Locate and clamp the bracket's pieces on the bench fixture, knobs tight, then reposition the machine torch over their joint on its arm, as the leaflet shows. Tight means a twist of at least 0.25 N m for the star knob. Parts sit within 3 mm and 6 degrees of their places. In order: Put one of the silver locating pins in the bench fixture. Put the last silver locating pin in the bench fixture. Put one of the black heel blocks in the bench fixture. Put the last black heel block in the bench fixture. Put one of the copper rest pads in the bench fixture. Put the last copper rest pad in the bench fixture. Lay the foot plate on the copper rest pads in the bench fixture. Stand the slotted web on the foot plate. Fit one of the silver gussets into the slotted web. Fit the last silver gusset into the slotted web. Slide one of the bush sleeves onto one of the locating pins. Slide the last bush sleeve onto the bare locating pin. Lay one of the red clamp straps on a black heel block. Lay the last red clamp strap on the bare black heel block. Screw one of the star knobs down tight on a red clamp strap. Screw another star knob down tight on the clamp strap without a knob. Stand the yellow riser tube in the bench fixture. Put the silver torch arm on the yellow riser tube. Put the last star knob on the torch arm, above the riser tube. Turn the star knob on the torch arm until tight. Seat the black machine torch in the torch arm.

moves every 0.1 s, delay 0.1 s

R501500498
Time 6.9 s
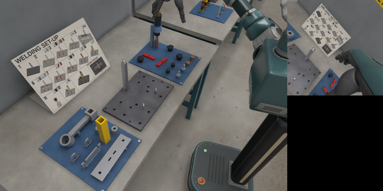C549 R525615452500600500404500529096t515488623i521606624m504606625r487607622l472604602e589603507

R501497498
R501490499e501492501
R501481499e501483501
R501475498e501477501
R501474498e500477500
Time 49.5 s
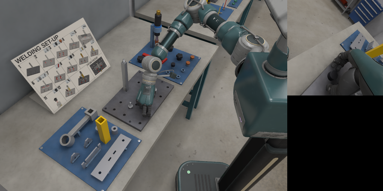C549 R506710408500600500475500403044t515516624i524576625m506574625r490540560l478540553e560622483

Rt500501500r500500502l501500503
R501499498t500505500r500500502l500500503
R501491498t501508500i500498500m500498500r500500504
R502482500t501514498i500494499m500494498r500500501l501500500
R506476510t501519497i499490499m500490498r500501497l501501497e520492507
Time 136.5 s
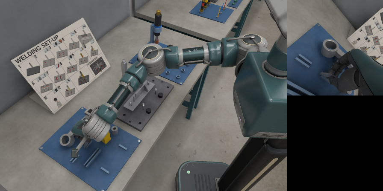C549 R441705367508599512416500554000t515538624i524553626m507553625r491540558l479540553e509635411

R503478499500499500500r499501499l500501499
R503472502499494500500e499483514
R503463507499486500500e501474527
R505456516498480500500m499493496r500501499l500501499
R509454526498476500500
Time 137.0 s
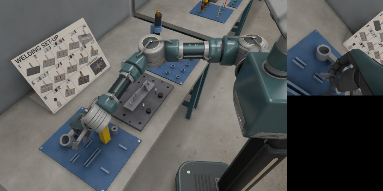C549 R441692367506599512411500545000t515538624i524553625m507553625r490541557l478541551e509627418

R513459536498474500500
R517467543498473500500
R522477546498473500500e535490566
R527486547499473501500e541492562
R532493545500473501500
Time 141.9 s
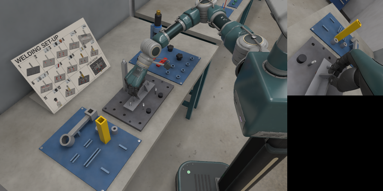C549 R491695423487599505446497416003t515536624i525554626m506554626r490542556l478542551e572624487

Rt500497500i500503500m500502500
Rt500491500i500510500m500509500r500499502l500499502
Rt500483500i500514500m500514500r500499504l500499503
Rt500476500i499516500m500517500l501498506
Rt500478499i499512500m500512500r500499506l500499504
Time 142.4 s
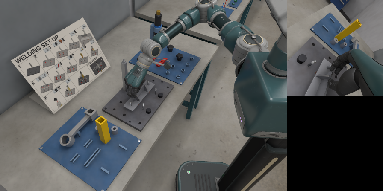C549 R491695423487599505446497416024t515526624i524566626m506566625r490541559l478541553e572624487

Rt500483499
Rt500490499r500499505l500500502
R501497499t500496500r500500502
R501490499t499500500r500500502
R498484496t500507501l500500501
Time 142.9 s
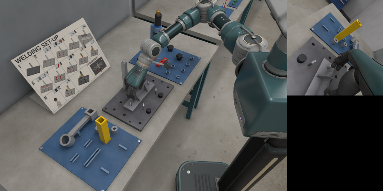C549 R491695423487599505446497416054t515506623i524575626m507575625r490540565l478540558e572624487

R492484491499502500500t500511501
R484488483498505498500t500510501
R475493473498508497500l501500501
R468496465498510496500t500503500l501499501
R465499461498510496500
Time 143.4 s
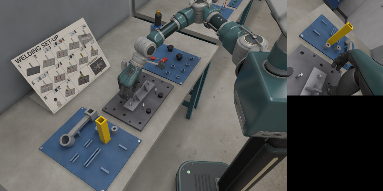C549 R483689415491600503439497421043t515517624i524575626m506575625r490540566l478540559e565624485

R464502461498510496500e452499475
R466505462498511496500e456502473
R467507463498510497500e459503471
R468511463498508498500
R468515465499506498500
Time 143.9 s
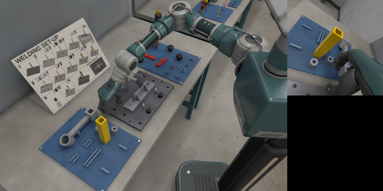C549 R464691396499600500426499433042t515518624i524575626m506575625r490540566l479539559e540624471

R470519468
R475521474
R484519483
R492514491
hold
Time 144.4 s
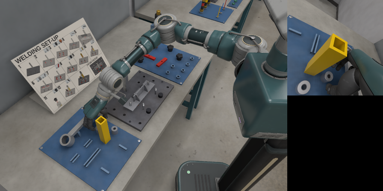C549 R451701383501600500423501436042t515518624i524575626m506575625r490540566l479539559e526630456

hold
hold
hold
R501507499
R500513499500500501500
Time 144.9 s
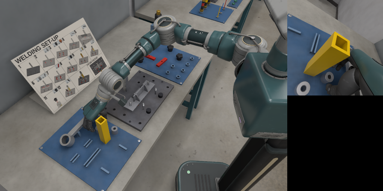C549 R451702383500600500423500436042t515518624i524575626m506575625r490540566l479539559e525631455

R500516498
R501513498
R501508498
R501502499
hold
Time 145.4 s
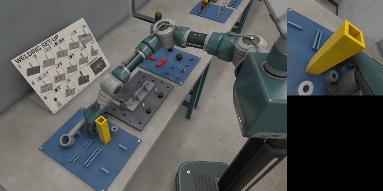C549 R450708382500600500423499436042t515518624i524575626m506575625r490540566l479539559e525635454

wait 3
Rt500504500i500494500m500495500
hold
Rt500504500i500494500m500495500
Rt500504500i500494500m500495500
Ri500494500m500495500
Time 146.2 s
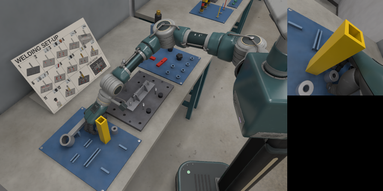C549 R450708382500600500423499436033t515522624i524569626m506570625r490540566l479539559e525635454

Rt500504500i500494500m500495500
Rt500504500i500494500m500495500
Rt500504500i500498499m500495500
Rt500499500i500499499m500495500
Rt500505499i499495499m500498499
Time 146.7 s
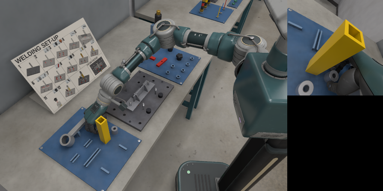C549 R450708382500600500423499436023t515525625i524563626m506563626r490540566l479539559e525635454

Rt501512497i499491498m500496497r500501498l500500498
Rt501517496i499491498m499495497r500500497
Rl501500497
Ri498492497m499494498r500500497
Rt502516496i498491497m500494498r500500497l501501497
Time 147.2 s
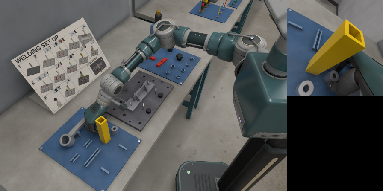C549 R451708382500600500423499436021t515526624i524561626m506562625r490540564l479539557e525635454

Rr500500497
Rt502517496r500500497l500500498
Rr500500497l500500498
Rt502517495i498490497m500493497l500500498
Rt502518495r500501498l500501498
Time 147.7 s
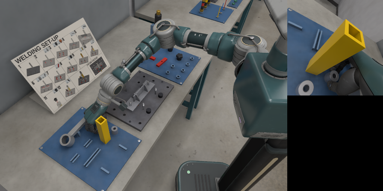C549 R451708382500600500423499436020t515526624i524561626m506562625r491540559l479540554e525635454

R502495500500501500500
R503487502500503500500r499501499l500501499
R508475509500506500500t503519495m500492497r499501499l500501499e506483512
R516466518501509500500i498489497e515480522
R524462528501512500500t503520494i498488496r500501499e524481530
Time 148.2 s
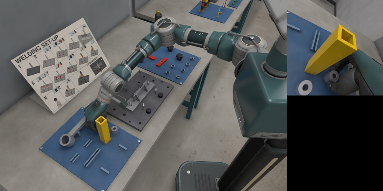C549 R452704384500600499420500439020t515526624i524561626m506562625r490541557l478541551e526632456

R528464532500513500500t502520494r500501499e529483532
R529468532500513500500e531483531
R530473532500513500500
R532475533500513499500
R533476537500513499500
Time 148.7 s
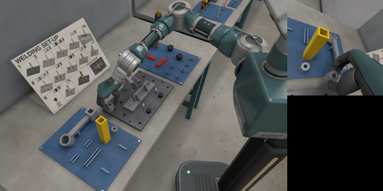C549 R465687400499600500409499459020t515527624i524561626m507562625r490542556l478541551e541623472

R533478539501512499500
R534481539501513499500
R535483539500513499500
R536486540500513499500
R536490541500511499500
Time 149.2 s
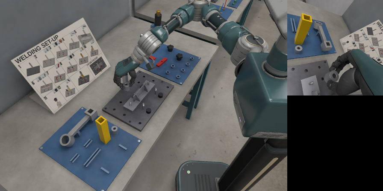C549 R483676421499600500402499481020t515527624i524561626m507562625r490542556l478541551e565620485

R535493541501508500500
R534502541501504500500
R532513539
R527526533500500499500
R519537525
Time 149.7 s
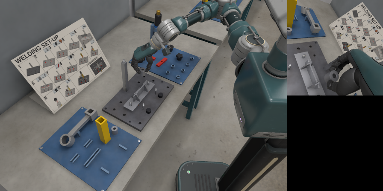C549 R500676442499600500400499494020t515527624i524561626m507562625r490542556l478541551e594622489

R512539515
R507532506
R503520500
R501510498
R501504499
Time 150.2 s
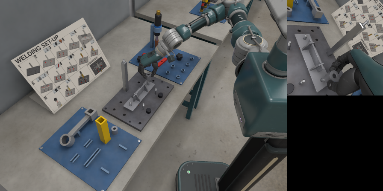C549 R506692450500600500400500493020t515527624i524561626m507562625r490542556l478541551e601622489

hold
R501500499
R501500498
hold
hold
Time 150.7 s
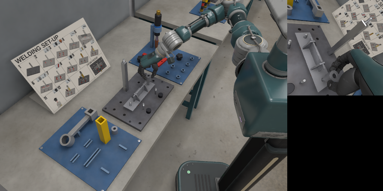C549 R506694450500600500400500494020t515527624i524561626m507562625r490542556l478541551e601622489

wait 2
R501500498
R501502498
R501505498
R501506499
R501505499
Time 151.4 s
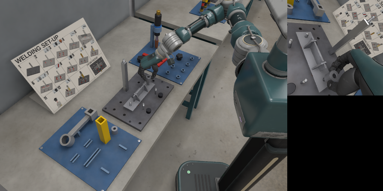C549 R506695449500600500400500493020t515527624i524561626m507562625r490542556l478541551e600622489

R501505499
R501505499
R501506499
R501506499
R501505498
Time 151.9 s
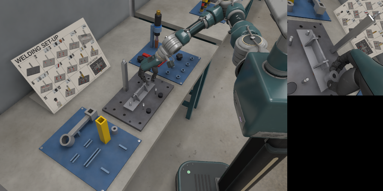C549 R506699450500600500400500494020t515527624i524561626m507562625r490542556l478541551e599622489

R501505498
R501505498
R501504498
R501502498
R501501499
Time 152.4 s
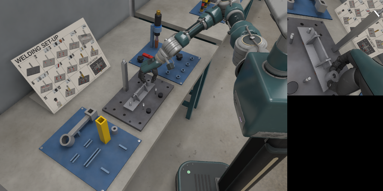C549 R506702449500600500400500494020t515527624i524561626m507562625r490542556l478541551e598623489

hold
hold
Rt503516495i498492497m499493497r500501500
Rt501505499i499497499m500498499r500501500
Rt500499500i500501500m500501500r500499500
Rt500499500i500501500m501502500r500499500
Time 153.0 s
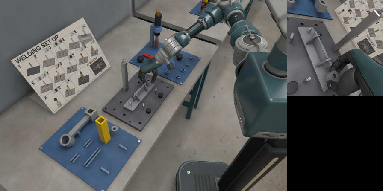C549 R506702449500600500400500494021t515526624i524561626m506562625r490543556l478541551e598623489

Rt500499500i500502500m500502500
Rt500498500i500502500m500502500
Rt500495500i500507500m500507500r500500501l500499501
Rt500490500i500513500m500512500r500498503l501498503
Rt500492500r500499506l500498505
Rt500497500
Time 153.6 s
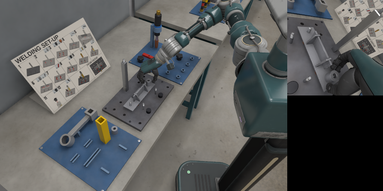C549 R506702449500600500400500494040t515518624i524573626m507573625r490541558l479540553e598623489

Rr500500503
Rr500500502l500501503
R501498498r500500502
R501489499500501500500r500500502l501500502
R500479498500503500500r500500502l501500501
R496470490500507500500r500500502
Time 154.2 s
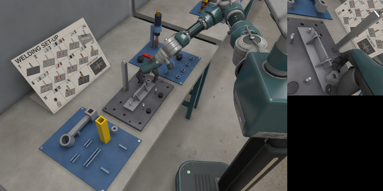C549 R507700449500600500400500494045t515517624i524577626m506577625r490540564l478540558e598622489

R491467479500511500500l500500501
R482472466500514500500e462500500
R475479456501516500500l500499501
R472489450501517500500e424498491
R473496450500517500500e421497482
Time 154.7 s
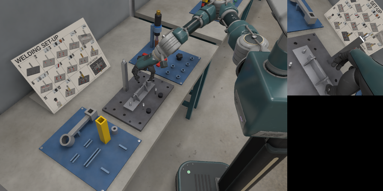C549 R500686437500600500401500514045t515517624i524577626m506577625r490540566l478539559e584622489

R473501451500517500500
R473505450500517500500
R473509448500517500500
R473512447500516500500e434511450
R473515448500511500500e445510450
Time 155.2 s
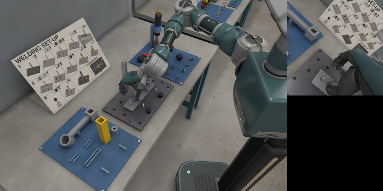C549 R485688411500600500410500544045t515517624i524577626m506577625r490540566l478539560e544624474

R474516450500506501500e456510452
R476519453
R479521457
R486520468500500500500
R492516480
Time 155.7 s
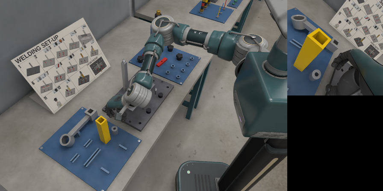C549 R471697386500600500416500554045t515517624i524577626m506577625r490540566l478539560e521630449

R497509491
hold
hold
R501500499
hold
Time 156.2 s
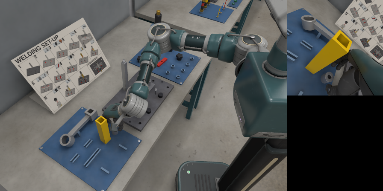C549 R469702381500600500416500554045t515517624i524577626m506577625r490540566l478539560e518634444

hold
R501506500
R501513500
R501517499
R501515498e499504497
R502509499e499501498
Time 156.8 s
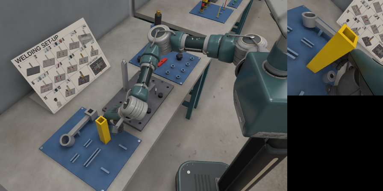C549 R469706382500600500416500554045t515517624i524577626m506577625r490540566l478539560e519636443

Re500500500
hold
R501500499
hold
hold
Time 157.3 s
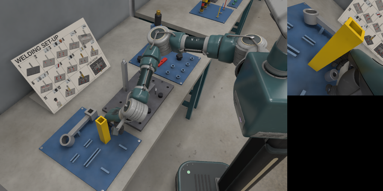C549 R469709382500600500416500554045t515517624i524577626m506577625r490540566l478539560e518637443

Rt500505500i500494499m500495500
hold
Rt500505500i500494500m500495500
Rt500504500i500496500m500495500
Rt500504500i500496500m500495500
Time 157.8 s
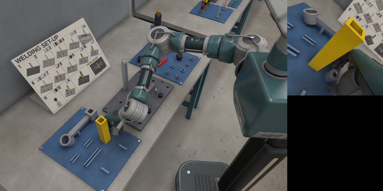C549 R469709381500600500416500554034t515522624i524571625m506571625r490540566l478539560e518637443

Rt500504500i500495500m500495500
Rt500505500i500495500m500495500
Rt500505500i500495500m500495500
Rt500505500i500495500m500495500
Rt500504499i499498499m500498499
Rt501512496i499495498m500496497r500500498l500501498
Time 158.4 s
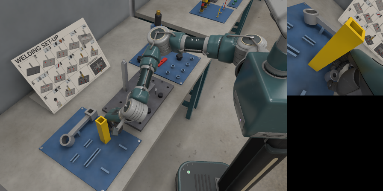C549 R469709381500600500416500554023t515527625i524564626m506564626r490540566l478539560e518637443

Rt502520494i498492497m499492496r500500497l501500497
Rt502520493i498491497l501501497
Rt502519494i498490497m500491497r500500497l501501497
Rm500491497r500500497
Rt501518495i499489497l500500498
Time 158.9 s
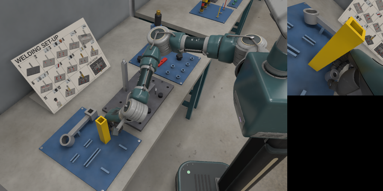C549 R469709381500600500416500554020t515529624i524565625m506564625r490540563l479540556e518637443

Rr500500497l500500498
R501495500
R503488502t501519494r500501497l500501498
R507481510
R512476521
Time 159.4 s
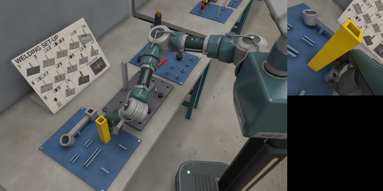C549 R469707382500600500416500554020t515529624i524564625m506564625r490541559l479540553e519636444

R516474532r499501498l500501498
R519474539e524481538
R522476541
R523478541
R522483539
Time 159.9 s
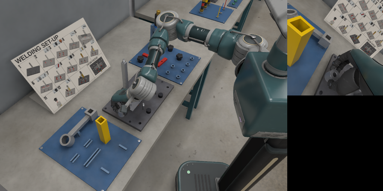C549 R477694399500600500416500554020t515529624i524564625m506564625r490542556l478542551e529628461

R518489536
R513496527
R507504514
R503508504e504499503
R500508500501500500500
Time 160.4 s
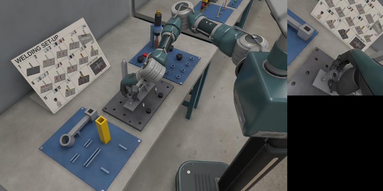C549 R485691415500600500416500554020t515529624i524564625m506564625r490542556l478542551e544625474

R500504499
R501503499
R501502499
hold
hold
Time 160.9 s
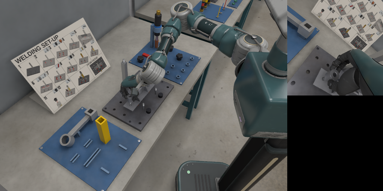C549 R485694415500600500416500554020t515529624i524564625m506564625r490542556l478542551e543626474

hold
R501500499
R501501499
R501503499
R501504499
R501505499
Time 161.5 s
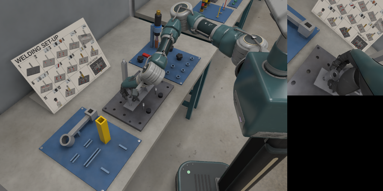C549 R485695415500600500416500554020t515529624i524564625m506564625r490542556l478542551e543626473

R501505499
R501505499
R501505499
R501506499
R501506499
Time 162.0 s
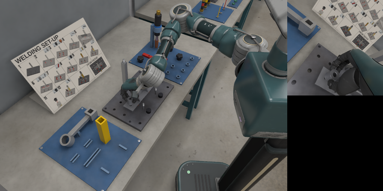C549 R485698415500600500416500554020t515529624i524564625m506564625r490542556l478542551e543628473

R501505499
R501505499
R500505499
R500505499
R500504499
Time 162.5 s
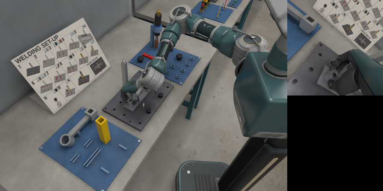C549 R485701415500600500416500554020t515529624i524564625m506564625r490542556l478542551e543629473

R500503499
hold
hold
R501499499
hold
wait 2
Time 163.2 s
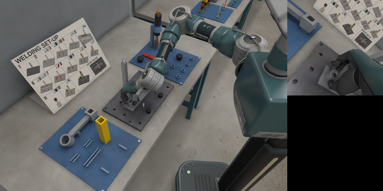C549 R485702415500600500416500554020t515529624i524564625m506564625r490542556l478542551e542630472

R501499499
Rt503519494r500501500
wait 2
Rt502513497i498492498m500494498
Rt500504499i499498499m500498499
Rt500499500i500501500m500501500
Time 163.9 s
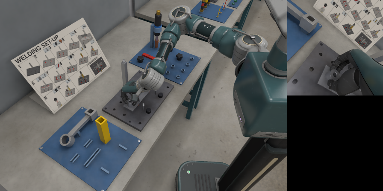C549 R485702415500600500416500554021t515528624i524564625m506564625r490543556l478542551e542630473

Rt500499500i500501500m500501500
Rt500498500i500502500m500502500
Rt500498500i500502500m500502500
Rt500494500i500507500m500507500r500499502l500499501
Rt500491500i500510500m500511500r500497503l500498504
Rm500509500r500498506l501497504
Rr500499504l501499505
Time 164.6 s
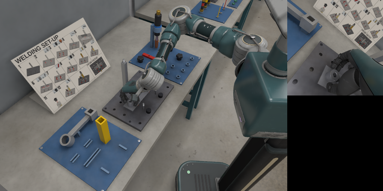C549 R485702415500600500416500554039t515520624i524574625m506574625r490540558l478540553e542630472

Rr500500503
Rr500500502l500500503
R501497499r500500502l500499502
R502489499r500500502l500500502
R503477500r500500502
